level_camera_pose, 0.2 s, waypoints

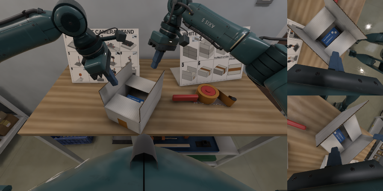R 44 281 421, -32 93 -15, -72 -34 -60, 0. L -104 281 318, 26 96 9, 11 6 -99, 0. Base. Head 0 48. Camera 1356, 0 74 67, 100 0 0
R511570355468593485428466440000 L474570329526596509511506401000 B500500500 E500500

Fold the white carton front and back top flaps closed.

R513570352462591482425459449001 L471570333530594512524505403001
